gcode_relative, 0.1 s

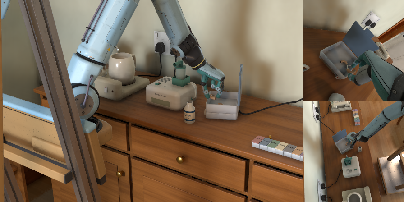R 759 -230 948, 0 0 -100, 64 -76 0, 12, tips 15 28 124, 15 66 125, 7 45 63, -10 43 56, -22 42 51. Camera -697 -1053 1641, 73 56 -39, 60 -80 -3

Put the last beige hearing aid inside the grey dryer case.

G91 G1 X20.9 Y1.2 Z-5.3 A0.1 B0.1 C-1.3 S0.0
